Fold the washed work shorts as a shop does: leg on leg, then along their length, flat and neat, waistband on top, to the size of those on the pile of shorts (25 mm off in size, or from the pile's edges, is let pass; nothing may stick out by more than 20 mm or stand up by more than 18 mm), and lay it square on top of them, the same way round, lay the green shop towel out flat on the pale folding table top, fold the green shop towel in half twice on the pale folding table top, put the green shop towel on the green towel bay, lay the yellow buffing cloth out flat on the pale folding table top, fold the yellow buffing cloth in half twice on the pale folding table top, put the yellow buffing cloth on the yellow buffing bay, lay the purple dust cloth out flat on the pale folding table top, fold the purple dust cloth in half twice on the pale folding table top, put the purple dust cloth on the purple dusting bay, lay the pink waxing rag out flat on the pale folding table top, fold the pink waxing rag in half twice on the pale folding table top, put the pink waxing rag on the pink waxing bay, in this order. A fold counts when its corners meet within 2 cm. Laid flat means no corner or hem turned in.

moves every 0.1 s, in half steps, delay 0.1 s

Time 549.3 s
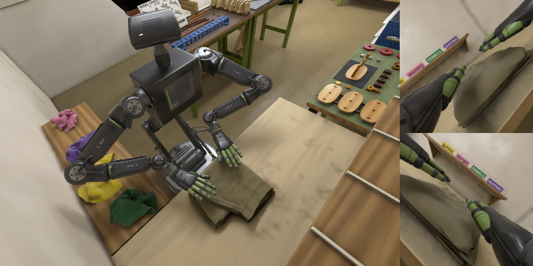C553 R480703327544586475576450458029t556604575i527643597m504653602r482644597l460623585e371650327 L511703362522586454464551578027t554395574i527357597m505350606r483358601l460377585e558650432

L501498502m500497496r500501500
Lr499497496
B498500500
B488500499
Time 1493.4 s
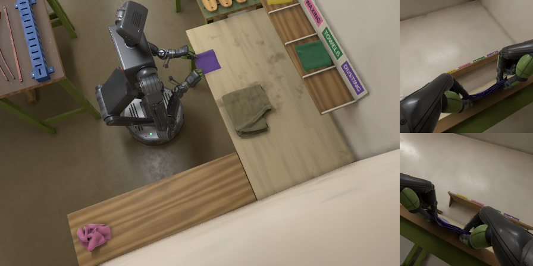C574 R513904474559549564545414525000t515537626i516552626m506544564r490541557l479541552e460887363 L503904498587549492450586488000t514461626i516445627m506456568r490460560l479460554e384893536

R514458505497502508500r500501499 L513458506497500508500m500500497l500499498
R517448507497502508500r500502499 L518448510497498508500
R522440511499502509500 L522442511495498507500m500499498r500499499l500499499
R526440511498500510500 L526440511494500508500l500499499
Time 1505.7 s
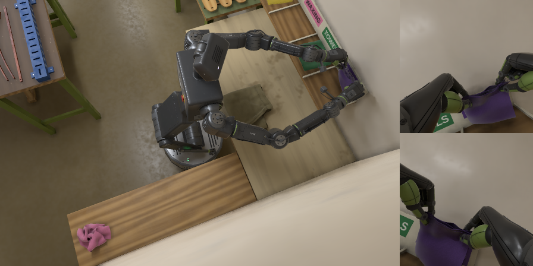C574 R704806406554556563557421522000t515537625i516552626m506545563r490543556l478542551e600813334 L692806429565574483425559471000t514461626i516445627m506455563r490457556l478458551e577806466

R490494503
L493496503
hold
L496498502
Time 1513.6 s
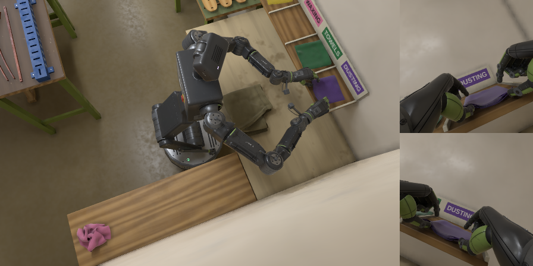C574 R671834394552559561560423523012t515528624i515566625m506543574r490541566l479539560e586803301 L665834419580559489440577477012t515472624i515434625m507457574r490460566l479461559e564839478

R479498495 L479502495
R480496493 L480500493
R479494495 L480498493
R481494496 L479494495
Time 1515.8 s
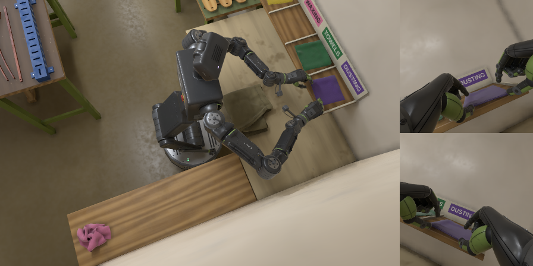C574 R662832391547562563562426527012t515528624i515566625m506543574r490541566l479539560e582797296 L656833416579560488439576477012t515472624i515434625m507457574r490460566l479461559e561840480

R478490511494478515500 L471486514500500507500
R475492512493478517500 L467484519500500507500e499492526
R472492515493480517500 L465484522500502507500
R466490520489482519500 L463480528500504510500
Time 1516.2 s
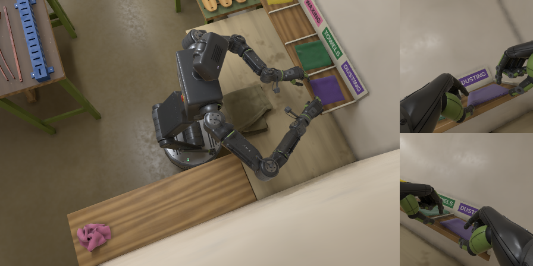C574 R658831392529569566564435540012t515528624i515566625m506543574r490541566l479539560e580801294 L650830419576564488435573477012t515472624i515434625m507457574r490460566l479461559e561840484

R460484528486486520500e512468511 L459476537499504516500
R455484532483490520500 L456476545498506520500
R454486531482490519500 L454472551498508520500
R454484527482494519500 L458474556498506520500
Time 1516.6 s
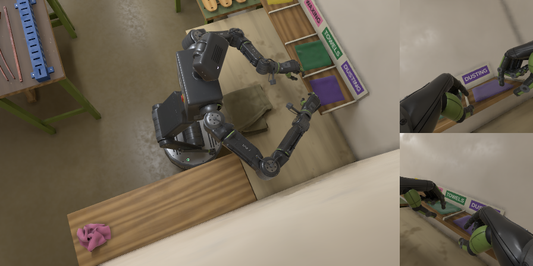C574 R650830397511578561568449553012t515528624i515566625m506543574r490541566l479539560e582796296 L642827426568572485427565479012t515472624i515434625m507457574r490460566l479461559e558836493

R457482519482500515500 L461474556499506522500
R463482511485510507500 L463478552499506522500e483462549
R465486505487516501500 L463478550501504520500
R468486504488520499500 L462482547502502518500
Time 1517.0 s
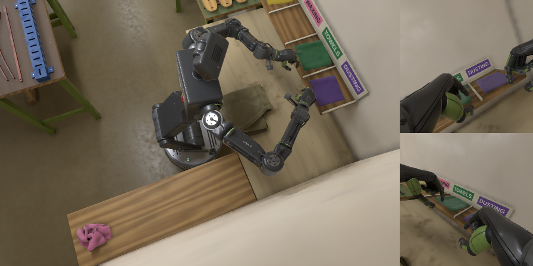C574 R641827401503586551573463558012t515528624i515566625m506543574r490541566l479539560e582785298 L633822437556581481417553482012t515472624i515434625m507457574r490460566l479461559e554829504

R473482503490520498500 L463486545502502518500
R477482501491520496500 L468490546503504517500
R482484502492516497500 L477492540502504514500
R484488501495512497500 L484494530500502510500
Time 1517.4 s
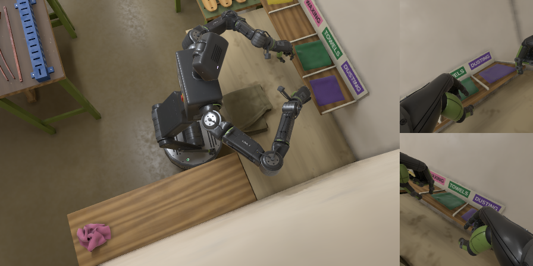C574 R635824400513590542581466548012t515528624i515566625m506543574r490541566l479539560e581781298 L625819448543588482410541485012t515472624i515434625m507457574r490460566l479461559e547823513

R490494500497506498500 L490496518
hold
hold
hold
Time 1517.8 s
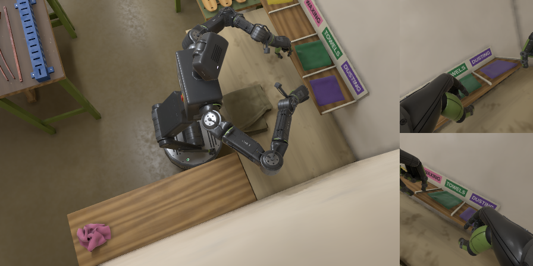C574 R634823400515591540582466545012t515528624i515566625m506543574r490541566l479539560e581780298 L623819451540590481408538486012t515472624i515434625m507457574r490460566l479461559e546822515

hold
hold
R500498500 L498498499
hold
hold
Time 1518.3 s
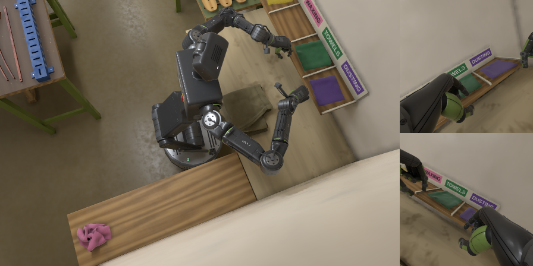C574 R635823400515591540582466546012t515528624i515566625m506543574r490541566l479539560e581780298 L623819451540590481408538486012t515472624i515434625m507457574r490460566l479461559e546822515

hold
B499500499
B492501497
B481502493
L491494499 B469504489
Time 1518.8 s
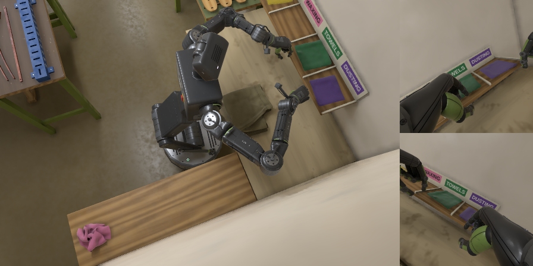C574 R634824400515591539583466545012t515528624i515566625m506543574r490541566l479539560e579780297 L623820451539590481408537486012t515472624i515434625m507457574r490460566l479461559e546822514

B459505485
B449506481
B442507478
B438509477
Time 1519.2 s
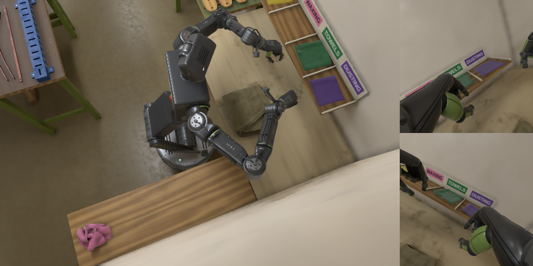C574 R616823392517590539584466542012t515528624i515566625m506543574r490541566l479539560e557780292 L608819443539590480408538490012t515472624i515434625m507457574r490460566l479461559e534822511

B435509475
R499500504 B435509475
B437508476
B442508478
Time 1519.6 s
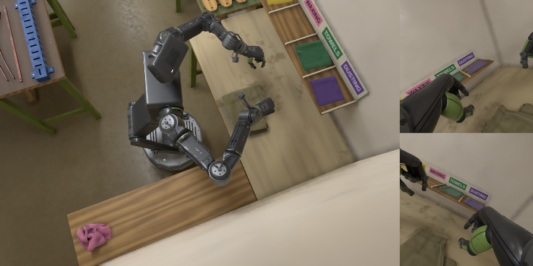C574 R584823381520590537587466535012t515528624i515566625m506543574r490541566l479539560e514780285 L579819432537590476407538498012t515472624i515434625m507457574r490460566l479461559e509822505

B448507480
B457506484
B465504487
B476503491
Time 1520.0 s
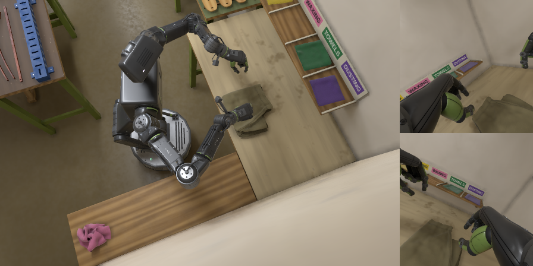C574 R561823374523590536589466530012t515528624i515566625m506543574r490541566l479539560e488781283 L559819426536590474408538503012t515472624i515434625m507457574r490460566l479461559e495823502

B489501496
B497499496
B499496491
B496492483
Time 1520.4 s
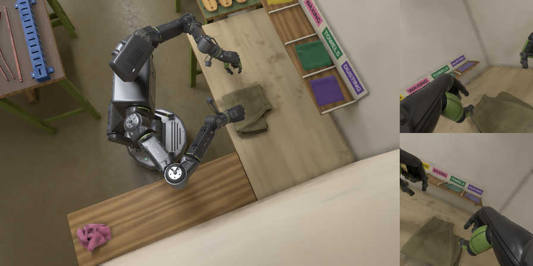C574 R556823373523590536590466528012t515528624i515566625m506543574r490541566l479539560e484781283 L555819425536590474408538504012t515472624i515434625m507457574r490460566l479461559e493822502

B493488475
B491485466
B489482458
B487479451
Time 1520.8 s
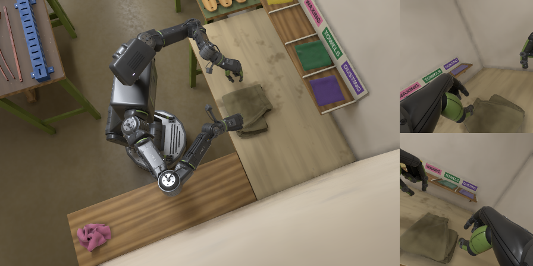C574 R552823359525591534592466522012t515528624i515566625m506543574r490541566l479539560e472780274 L555819411533590471408538511012t515472624i515434625m507457574r490460566l479461559e498822492

B485476444
B484474438
B482471432
B480469428
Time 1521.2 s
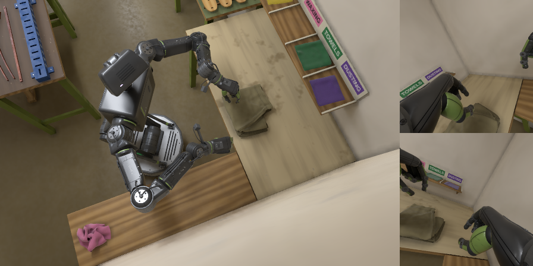C574 R538823329530591529594466507012t515528624i515566625m506543574r490541566l479539560e445780258 L549819379528590466411538526012t515472624i515434625m507457574r490460566l479461559e506822469

B479467424
L494496501 B478466421
B478466419
B477465417
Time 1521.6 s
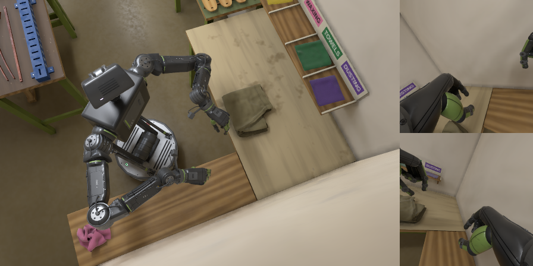C574 R509823291536590522593466485012t515528624i515566625m506543574r490541566l479539560e404780244 L532819338520590461419538545012t515472624i515434625m507457574r490460566l479461559e510822436

B477465416
B477465418
B477465418
B478467421
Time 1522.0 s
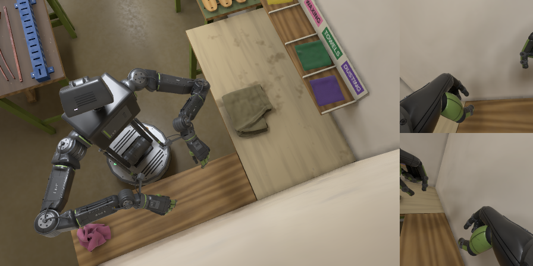C574 R470823259541591512586466463012t515528624i515566625m506543574r490541566l479539560e356780239 L503819298509590457433538564012t515472624i515434625m507457574r490460566l479461559e507822398

B479468423
B480469426
B481471432
B483473437
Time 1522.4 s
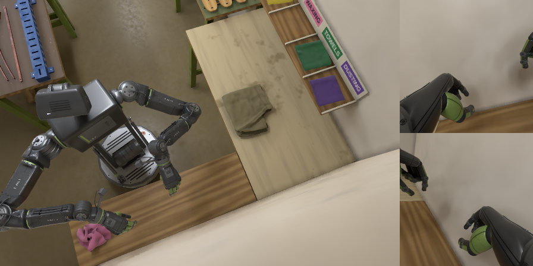C574 R427823238543590502575466444012t515528624i515566625m506543574r490541566l479539560e311780245 L468819269499590456450538578012t515472624i515434625m507457574r490460566l479461559e495822366

B485475442
B487478449
B488481456
B490484464
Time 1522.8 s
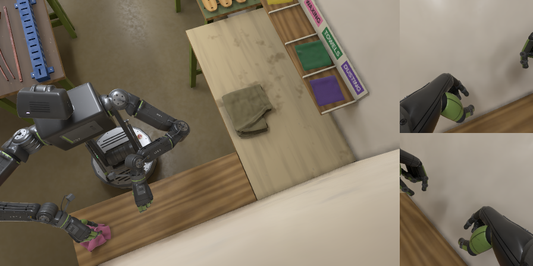C574 R391823230542590495564466431012t515528624i515566625m506543574r490541566l479539560e279780257 L438819253492590457464538585012t515472624i515434625m507457574r490460566l479461559e481822343

B493487472
B495491480
B497495488
hold
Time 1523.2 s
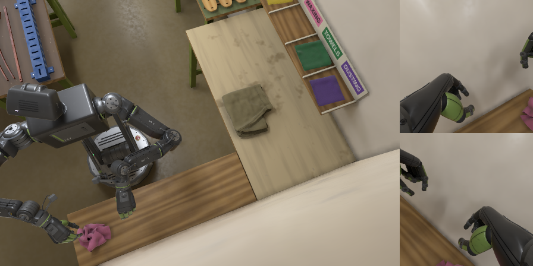C574 R372823228542590491557466425012t515528624i515566625m506543574r490541566l479539560e263780266 L420819247488590458472538588012t515472624i515434625m507457574r490460566l479461559e472822332

hold
hold
hold
hold
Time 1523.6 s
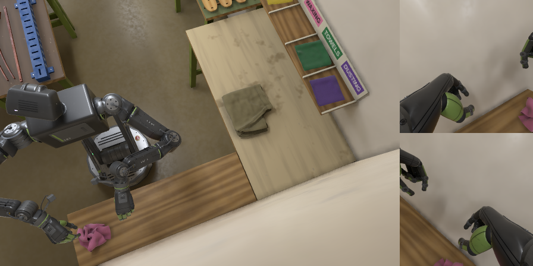C574 R372823228541591491557466425012t515528624i515566625m506543574r490541566l479539560e263780266 L421819246487590458472538588012t515472624i515434625m507457574r490460566l479461559e472822332

hold
hold
hold
L494514508496504499500t500503500i500497500
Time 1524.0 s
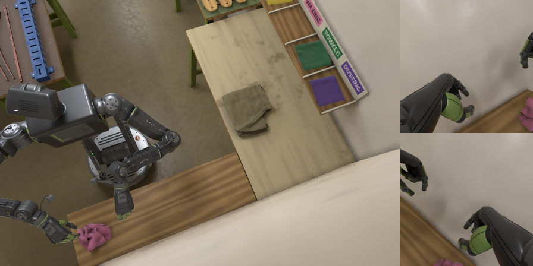C574 R372823228541590491557466425012t515528624i515566625m506543574r490541566l479539560e262780266 L420819247487590458473538588012t515472624i515434625m507457574r490460566l479461559e472822332

L484530516494508498500t500508500i500492500
L472546522491510499500
L464556524487512498500
L461566521485514497500
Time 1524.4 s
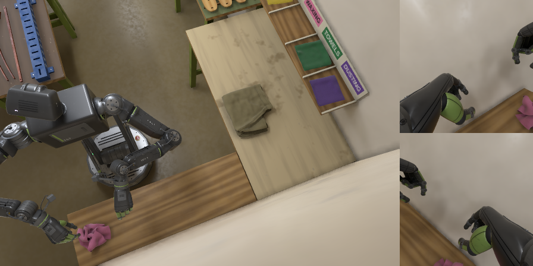C574 R372823228541591491557466425012t515528624i515566625m506543574r490541566l479539560e262780266 L416827249486588454478543588023t515479624i515427625m507457574r490460566l479461559e472830338

L458572515483516496500
L460574508483518496500
L462574505483518496500e488546541
L464572502483518496500
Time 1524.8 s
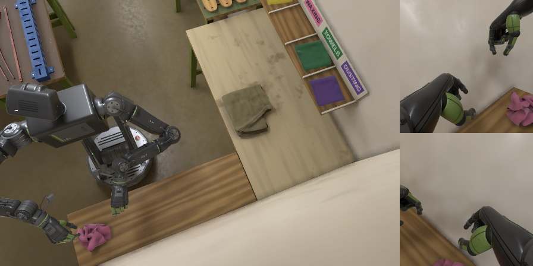C574 R372823228541591491557466425012t515528624i515566625m506543574r490541566l479539560e263780266 L408840251483583447489552585024t515480624i515426625m507457574r490460566l479461559e470839344

L461570500482518497500
L459570496482518497500
L456572493482518497500
L459568488482516497500
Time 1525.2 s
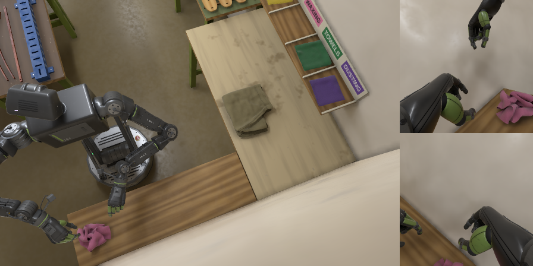C574 R372823228541591491557466425012t515528624i515566625m506543574r490541566l479539560e263780266 L400856250477576439501563578024t515480624i515426625m507457574r490460566l479461559e465849352

L463564484483514500500
L465562473483512500500e446550504
L465562463484512501500
L463562455484514501500
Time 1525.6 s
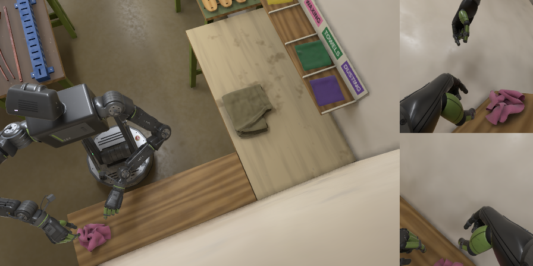C574 R372823228541591491557466425012t515528624i515566625m506543574r490541566l479539560e263781266 L391870246471568433510572569024t515480624i515426625m507457574r490460566l479461559e455860355

L462562454484514501500
L468556455484512501500
L474548457486510502500
L481536465489508502500
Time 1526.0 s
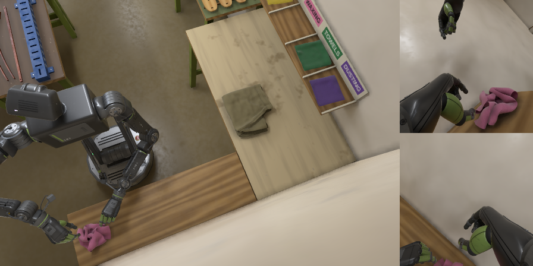C574 R372823228541591491557466425012t515528624i515566625m506543574r490541566l479539560e263781266 L382885234463559428517580558024t515480624i515426625m507457574r490460566l479461559e430873351

L487526474492506501500
L495512487
L498502499498500499500
hold
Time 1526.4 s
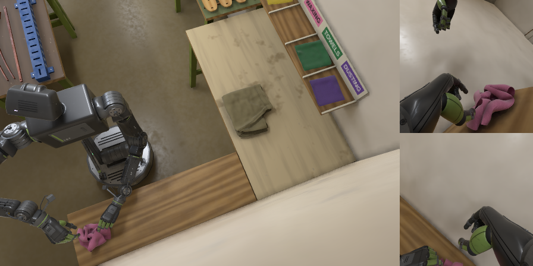C574 R371823228542590491557466425012t515528624i515566625m506543574r490541566l479539560e263781266 L379890229460556427518583553024t515480624i515426625m507457574r490460566l479461559e423874348

L500496503
hold
hold
L502496501
hold
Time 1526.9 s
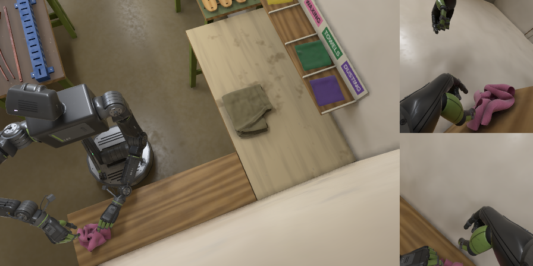C574 R372823228542591491557466425012t515528624i515566625m506543574r490541566l479539560e263781266 L379890229460556427518583553024t515480624i515426625m507457574r490460566l479461559e423874348

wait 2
L498492503
L493486503497498500500
L488480504496494502500
L482480502496494502500
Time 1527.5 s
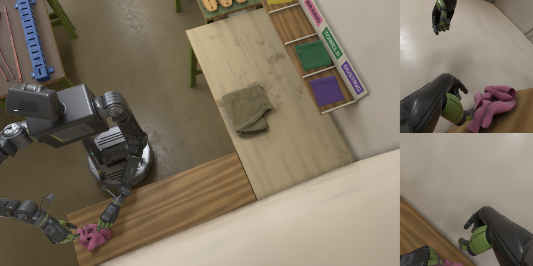C574 R372823228541591491557466425012t515528624i515566625m506543574r490541566l479539560e263781266 L379888229461555426518583553024t515480624i515426625m507457574r490460566l479461559e422874348

L477480498494494501500
L475484494494494501500
L473490493496494502500
L473494493496492502500
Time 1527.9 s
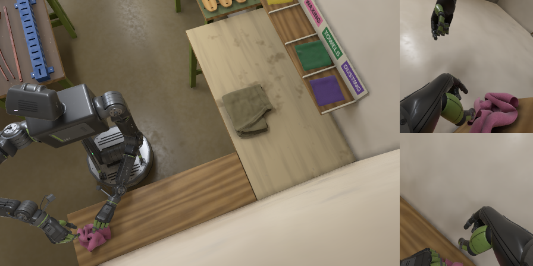C574 R371823228542590491557466425012t515528624i515566625m506543574r490541566l479539560e263781266 L374885228464552423515585550024t515480624i515426625m507457574r490460566l479461559e415875349

L474496492494494501500
L479500492497496500500
L489506492
L496508495e487496491
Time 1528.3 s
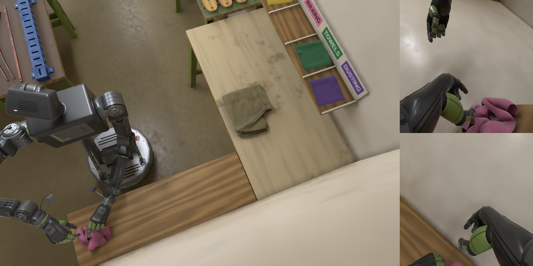C574 R371823228542590491557466425012t515528624i515566625m506543574r490541566l479539560e263781266 L368884225467550420512586549024t515480624i515426625m507457574r490460566l479461559e404875348

L498504499e496496492
L499500502497500500500
L500498503
hold
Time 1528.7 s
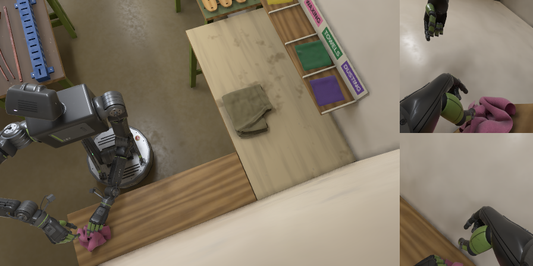C574 R372823228541591491557466425012t515528624i515566625m506543574r490541566l479539560e263780266 L368886225467549420511587548024t515480624i515426625m507457574r490460566l479461559e403875347

hold
hold
L502500501
L502504501e506498495
L502508501
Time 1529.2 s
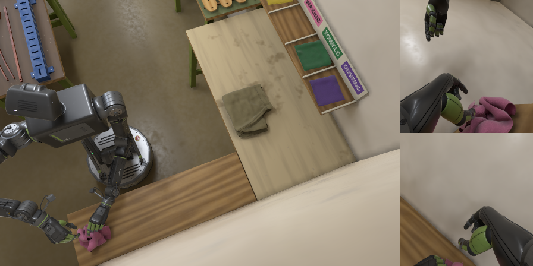C574 R372823228541591491557466425012t515528624i515566625m506543574r490541566l479539560e263780266 L368886225467549419511587548024t515480624i515426625m507457574r490460566l479461559e403875347

L504512501
L503514502
L502512504e502500497
L502516504
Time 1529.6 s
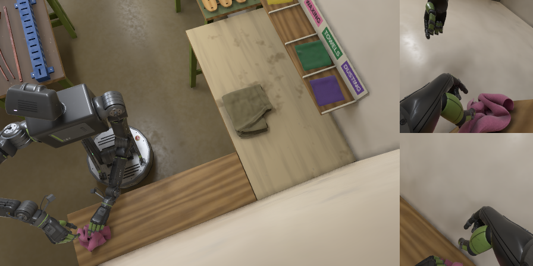C574 R372823228541591491557466425012t515528624i515566625m506543574r490541566l479539560e263780266 L368889224467549419511587548024t515480624i515426625m507457574r490460566l479461559e403875347

L503514500
L503510495e502496487
L505504489
L508502489
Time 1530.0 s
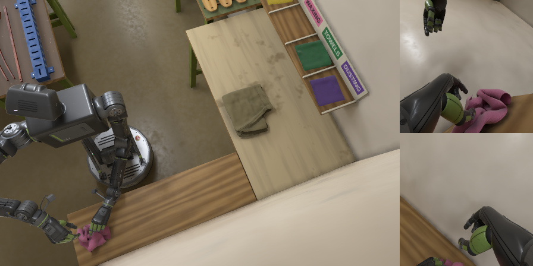C574 R372823228542591491557466425012t515528624i515566625m506543574r490541566l479539560e263780266 L368892223467549419511587548024t515480624i515426625m507457574r490460566l479461559e403874344

L506498487e510494482
L506498492
L506498495t500500501
hold
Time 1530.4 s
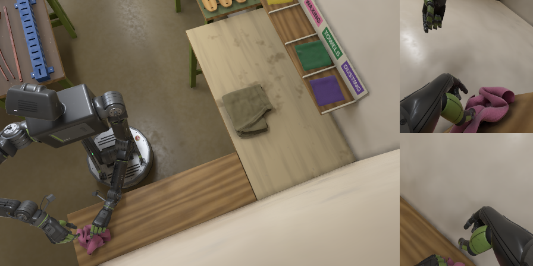C574 R372823228541591491557466425012t515528624i515566625m506543574r490541566l479539560e263781266 L369892221467549419511587548024t515480624i515426625m507457574r490460566l479461559e405873342

Lt500501501
hold
hold
hold
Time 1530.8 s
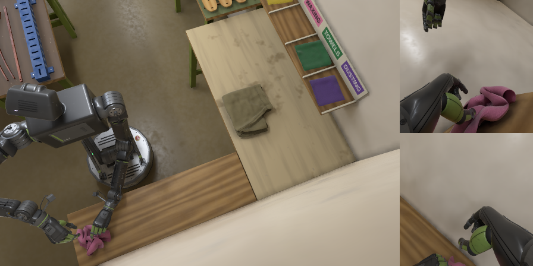C574 R372823228541591491557466425012t515528624i515566625m506543574r490541566l479539560e263781266 L370892220467549419511587548024t515480625i515426625m507457574r490460566l479461559e405873341

Lt500500499
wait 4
L503496502
L503494502e512496496
L504490501
L506488499
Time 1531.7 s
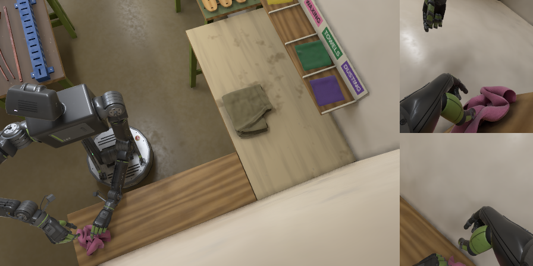C574 R371823228542590491557466425012t515528624i515566625m506543574r490541566l479539560e263780266 L370892220466549419511587548024t515480624i515426625m507457574r490460566l479461559e406873341

L506492495
L507496493e512494486
L509498491
L510498492
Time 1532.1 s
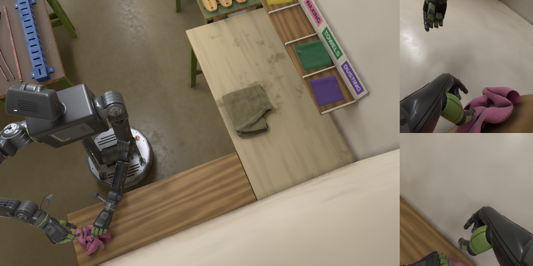C574 R372823228542591491557466425012t515528624i515566625m506543574r490541566l479539560e263780266 L371891219467549419511587548024t515480624i515426625m507457574r490460566l479461559e408872340

L507498493
L505498496e510496490
L503498500
hold
